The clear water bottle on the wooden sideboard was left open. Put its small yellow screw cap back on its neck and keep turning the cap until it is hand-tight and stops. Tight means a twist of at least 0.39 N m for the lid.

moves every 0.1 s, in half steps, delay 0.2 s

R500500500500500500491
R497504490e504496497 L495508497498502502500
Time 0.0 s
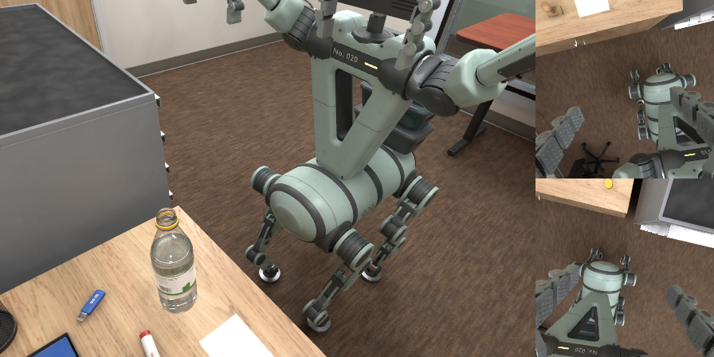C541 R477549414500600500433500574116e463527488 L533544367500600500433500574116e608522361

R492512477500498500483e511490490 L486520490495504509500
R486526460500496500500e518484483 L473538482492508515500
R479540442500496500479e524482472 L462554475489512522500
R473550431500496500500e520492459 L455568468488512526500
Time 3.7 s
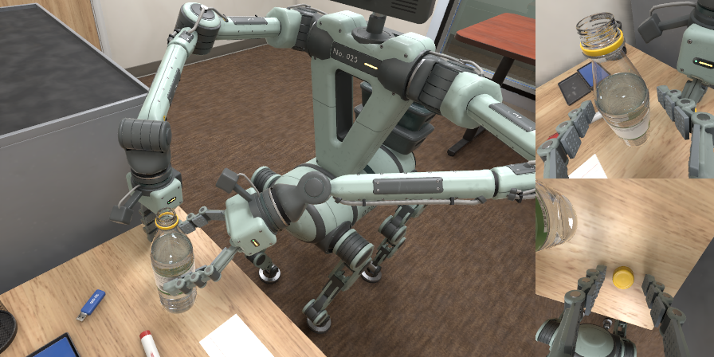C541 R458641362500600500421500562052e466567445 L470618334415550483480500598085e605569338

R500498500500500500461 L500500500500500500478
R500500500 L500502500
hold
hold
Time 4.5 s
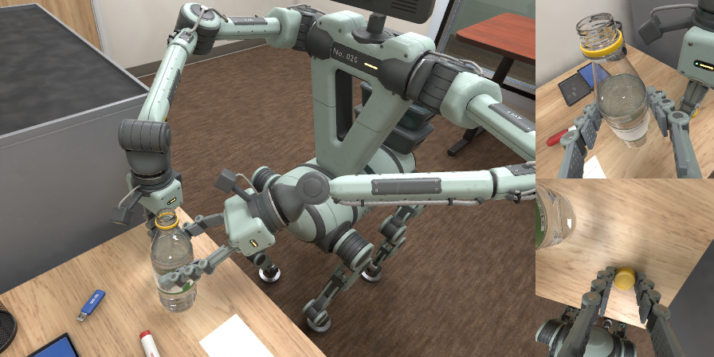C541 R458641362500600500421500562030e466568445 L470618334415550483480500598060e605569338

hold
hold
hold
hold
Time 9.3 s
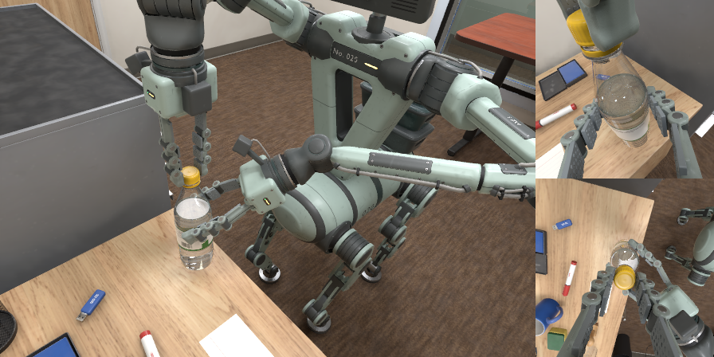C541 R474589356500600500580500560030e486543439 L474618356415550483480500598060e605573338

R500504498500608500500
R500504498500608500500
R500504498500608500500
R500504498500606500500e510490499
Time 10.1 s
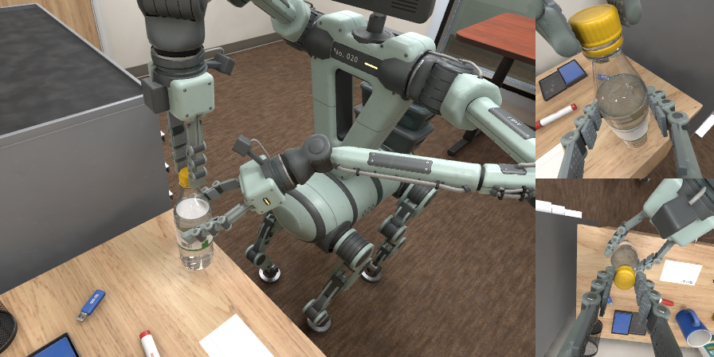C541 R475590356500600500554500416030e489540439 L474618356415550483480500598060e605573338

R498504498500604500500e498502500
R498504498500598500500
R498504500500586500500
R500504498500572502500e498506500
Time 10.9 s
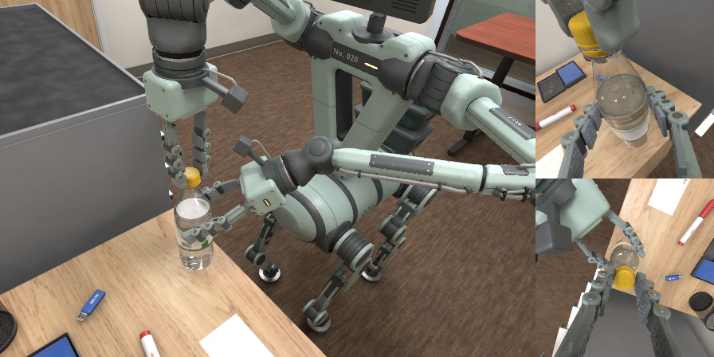C541 R475590356500600500438500422030e488540439 L474618356415550484482500598060e606573338

hold
hold
R498504500498506500526
hold
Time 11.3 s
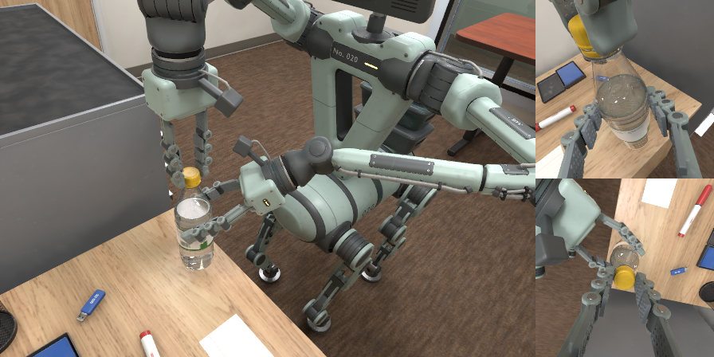C541 R475590356500600500427501432030e489540439 L474618356415550485482500598060e606573338

L500500500502496500500
R497504496500506502500
R498502498
hold
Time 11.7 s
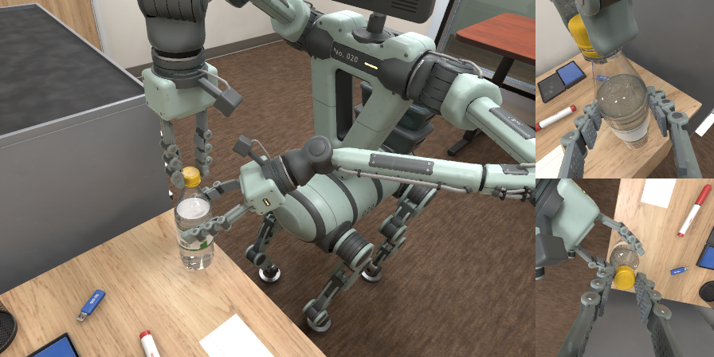C541 R475590356500600500426500433034e488540439 L474618356415550484481500598059e606573338

hold
hold
R500498500500500500517
R500486502
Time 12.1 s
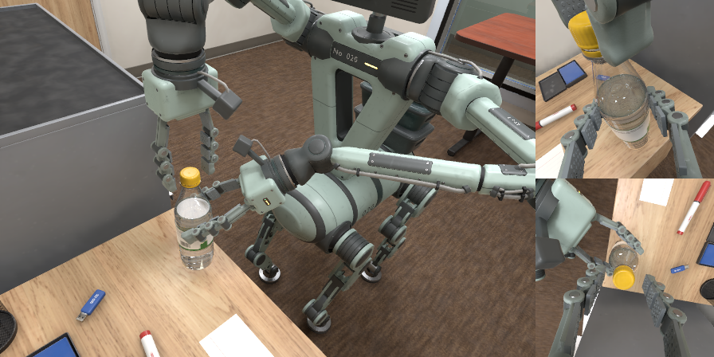C541 R474590356500600500425500434056e488540439 L474618356415550483480500598059e605573338

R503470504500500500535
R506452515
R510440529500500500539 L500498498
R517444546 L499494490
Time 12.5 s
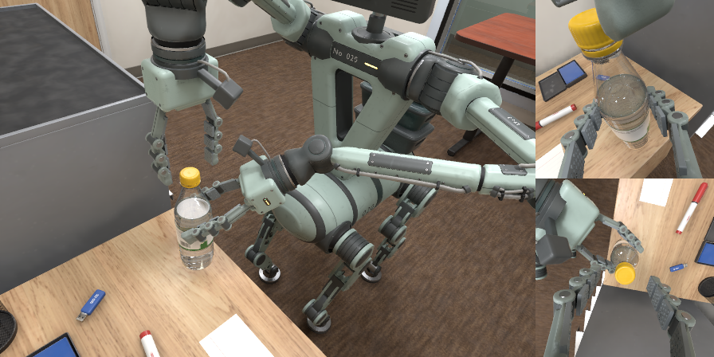C541 R475586356500600500425500434075e489539439 L474618356415550483480500598059e605573338

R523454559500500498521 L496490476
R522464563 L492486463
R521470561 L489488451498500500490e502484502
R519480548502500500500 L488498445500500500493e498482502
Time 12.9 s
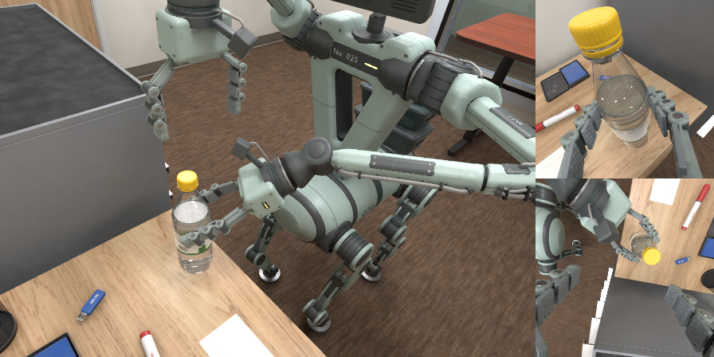C541 R479574367500600499425499434116e487528449 L474617352415550484481500598061e606572338

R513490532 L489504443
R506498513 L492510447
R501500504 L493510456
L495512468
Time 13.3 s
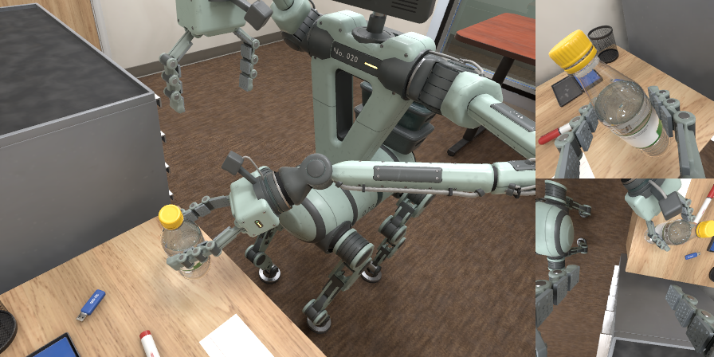C541 R482570377499600500425499434116e484520461 L471616340415550484481499598069e606569338

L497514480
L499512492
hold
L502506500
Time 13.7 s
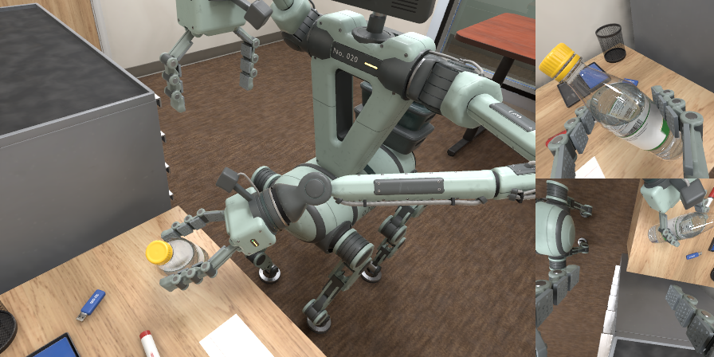C541 R482570377500600500425500434116e484520461 L470617334414549484481499598077e605569338

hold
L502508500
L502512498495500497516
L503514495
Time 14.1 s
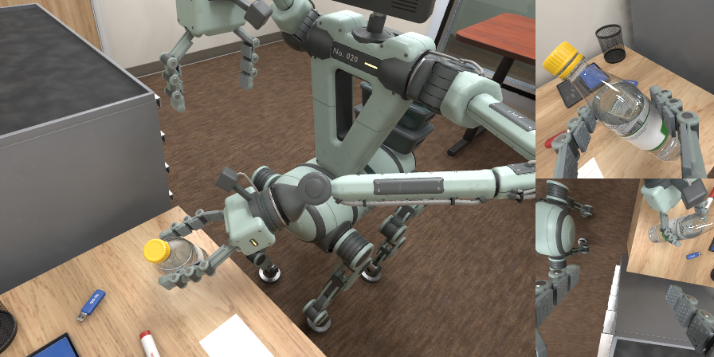C541 R482570377500600500425500434116e484520461 L469617335414549485481497598071e605569338

hold
hold
hold
hold
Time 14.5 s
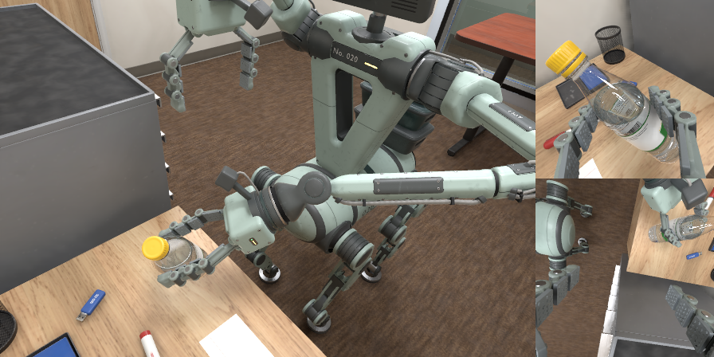C541 R482570377500600500425500434116e484520461 L469617335414549484481497598072e605569338

hold
R500498500
L502498502500500500528
L510494502
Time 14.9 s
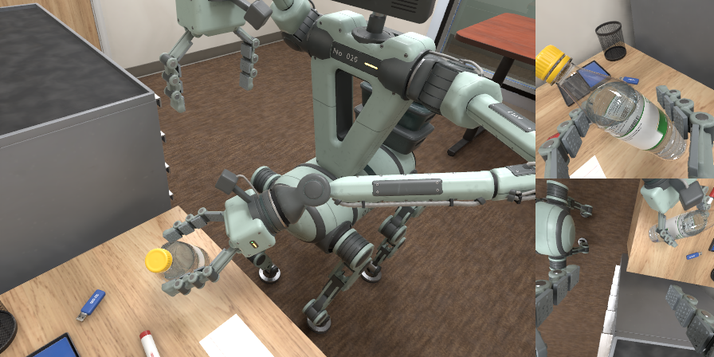C541 R482570377500600500425500434116e484520461 L470618334415550483481500598088e605569338

L521486505
L535478507
L548470509
L558466511
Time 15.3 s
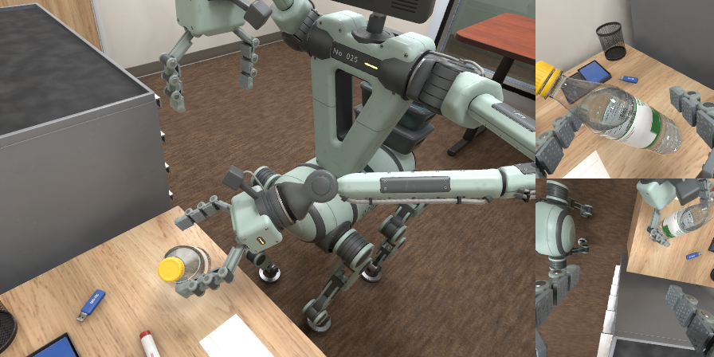C541 R482570377500600500425500434116e484520461 L473616335415550483481499598116e607569338

L561462513
L558462511
L552464510
L542472508
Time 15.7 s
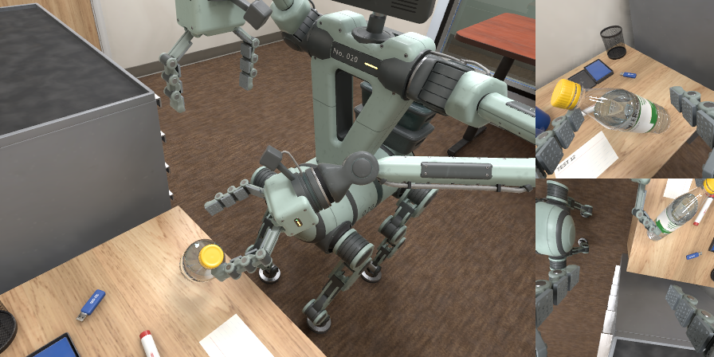C541 R482570377500600500425500434116e484520461 L486608338415550483480500598116e621567341

L527480504
L512488502
hold
hold
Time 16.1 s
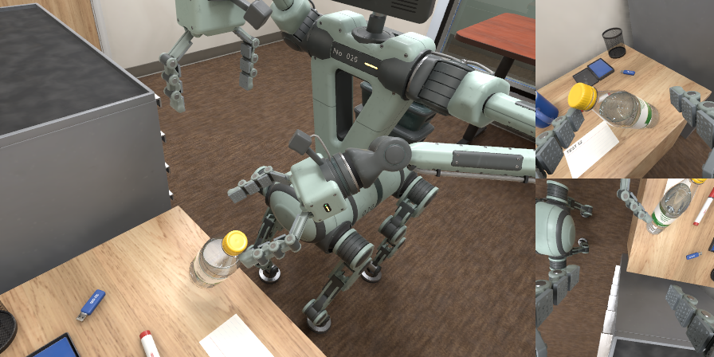C541 R482570377500600500425500434116e484520461 L494603339415550484481499598116e631568344

hold
R500500484495500497485
R501502464491502491470
R504506443486502488500
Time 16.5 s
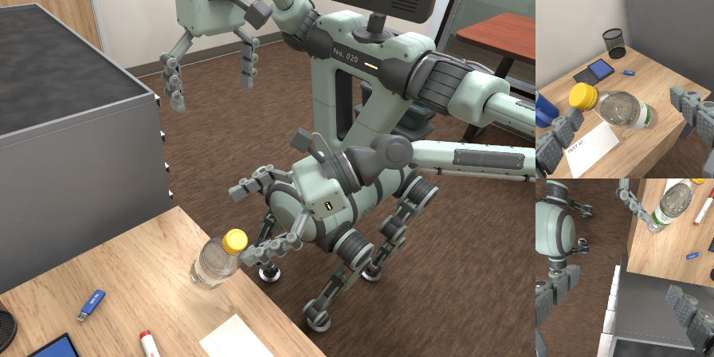C541 R482570376500600500425500434116e484520461 L494602339415550483481500598116e631567344

R505508428481502485460
R506512420479502481465
R508516418477504479463
R510520420475504480500
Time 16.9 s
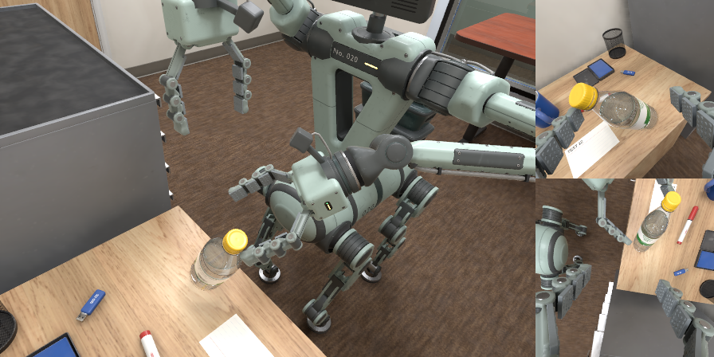C541 R483571363511599488424500435086e483526455 L494603339415550483481500598116e631567344

R513522423475504480500
R515530425477504481500
R517536427477504483500
R519538438482502487500
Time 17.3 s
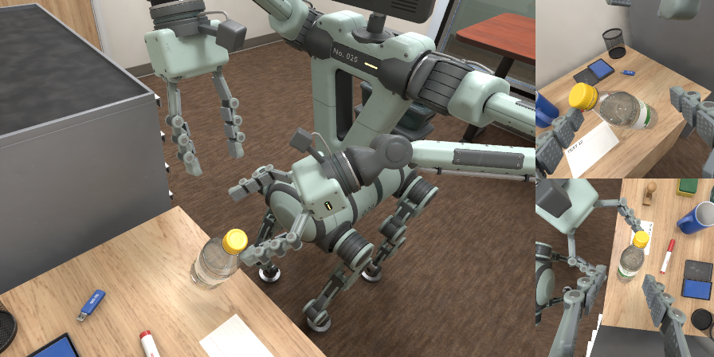C541 R486576345525592471422502437056e482536447 L494603339415550483481500598116e631567344

R517536453488502490500 L500500500
R513532468493502495500
R509524482
R505512493498500500500
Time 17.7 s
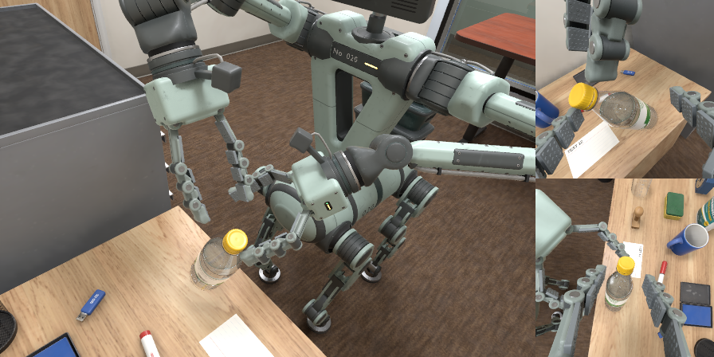C541 R489584333533586461421503438056e482545441 L494603339415550483481500598116e631567344

hold
hold
hold
R505512493
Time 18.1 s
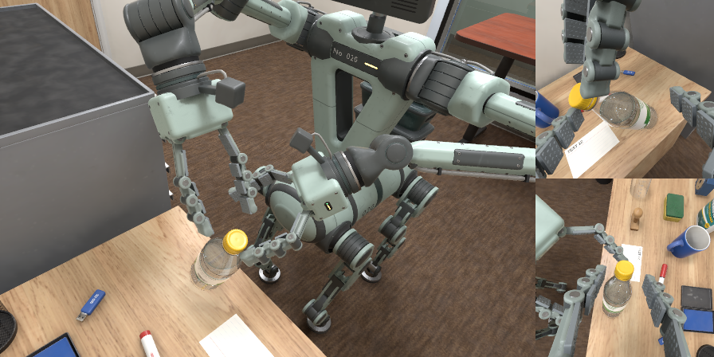C541 R490587332533585460421502438056e482547439 L494603339415550483481500598116e631567344

R510526486
R512532486
R510526488 L500500500
R511520490
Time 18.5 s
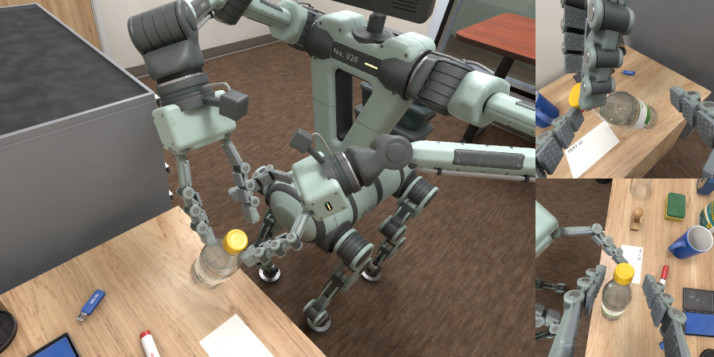C541 R492590330533585460421502439056e483548438 L494603339415550483481500598116e631567344

R507514493
hold
hold
R500498500500500500460
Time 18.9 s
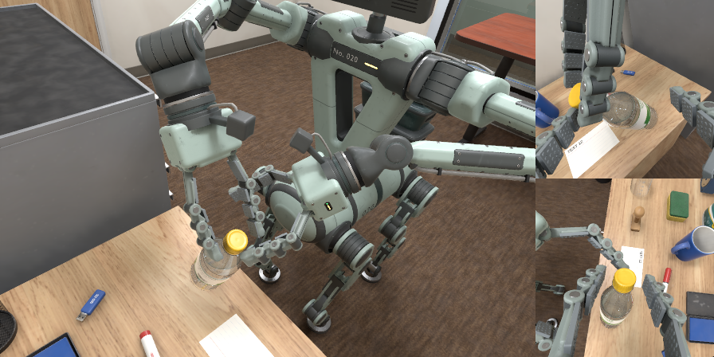C541 R494594328533585460421502438056e483550436 L494603339415550483481500598116e631567344

R500500500500500500460
R500500500500500500460
hold
hold
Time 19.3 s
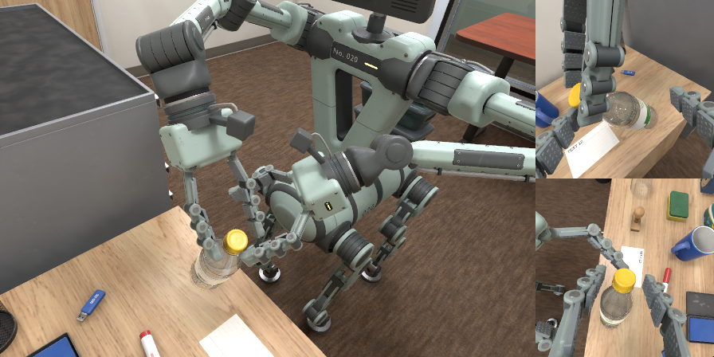C541 R494594328533585460421502438056e483551436 L494603339415550483481500598116e631567344

R500500500500500500460
R500500500500500500466
hold
hold
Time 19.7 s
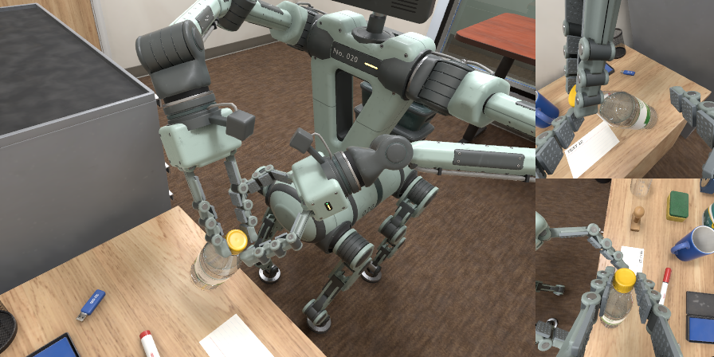C541 R493594328533585460421502439030e483551436 L494603339415550483481500598116e631567344

hold
hold
hold
R495498507495500497500
R488496514491500493500e465484534 L502500500
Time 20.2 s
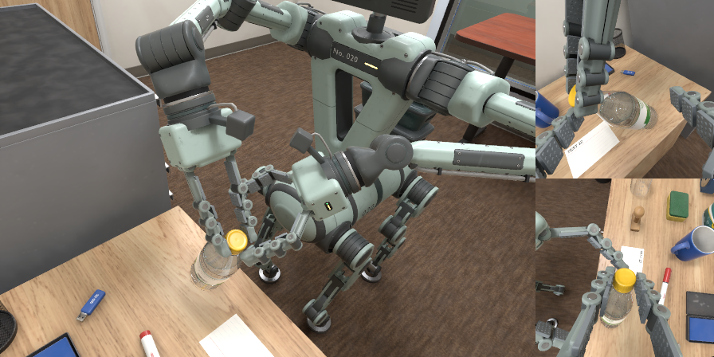C541 R493594328533585460421502439030e483551436 L494603339415550483481500598116e631567344

R481494523486500490500 L506496501e505496503
R478492530484500488500 L514492502e513496506
R473492536482498487500 L521486505e522500509
R471494539480498485500 L527484506
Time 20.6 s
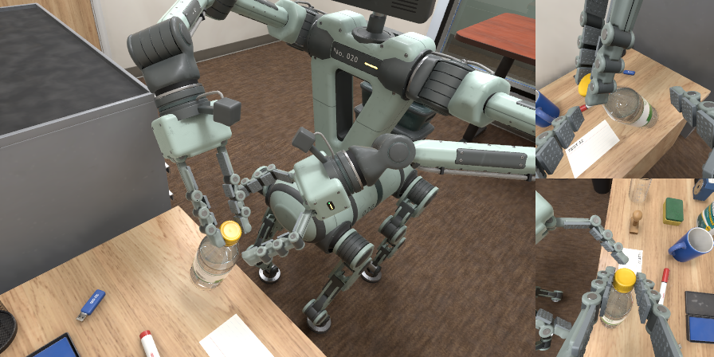C541 R491593332538580453421501439030e476548443 L495602339415550483481500598116e632567344

R472498541477500483500 L531482505
R471500539480500485500 L531482507
R473502536482498487500 L527482506
R475504532482498487500 L525488502
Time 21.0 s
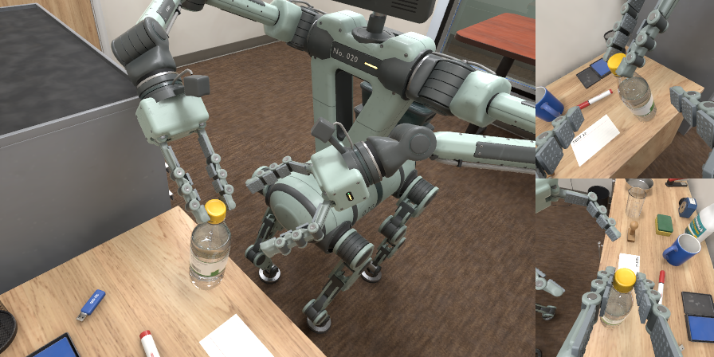C541 R485592339545568442421501439030e461550460 L501599341415550483481500598116e638568346

R480504525486500490500 L516490502
R486504516491500493500 L510494502
R495502507 L506496501
hold
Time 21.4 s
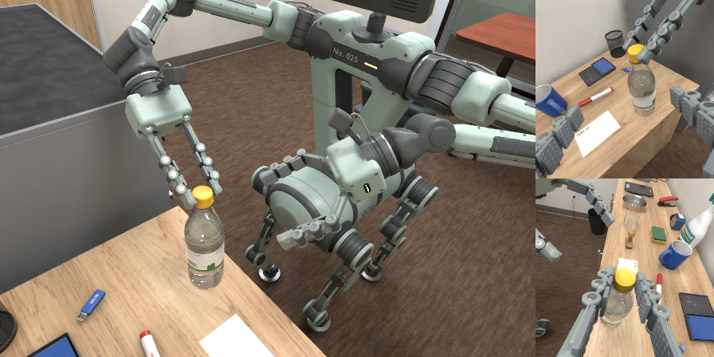C541 R479592347552554434421500438030e451557472 L506595342415550483481500598116e643571349

hold
hold
R500502500
L500502500
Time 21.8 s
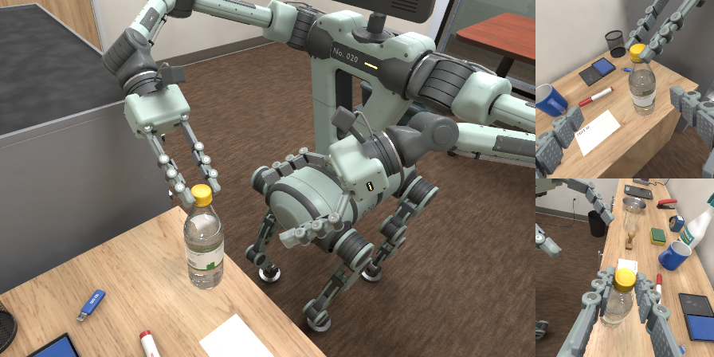C541 R479592348552553433421500438030e450558474 L507595342415550483481500598116e644571349

hold
R500504498
hold
R502504500500500500500
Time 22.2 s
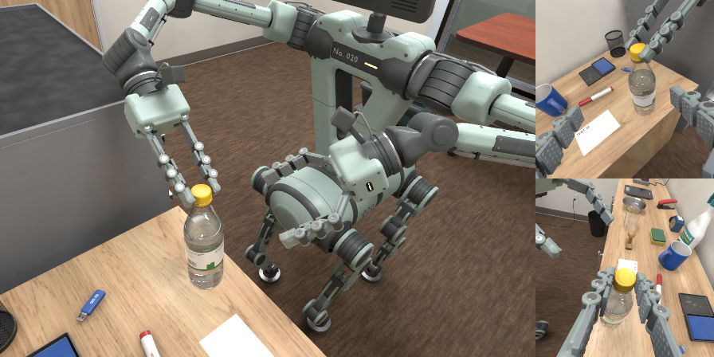C541 R479592348552553433421500438030e450558474 L507595342415550483481500598116e644571349

hold
R500504498
R497500496
R495492493
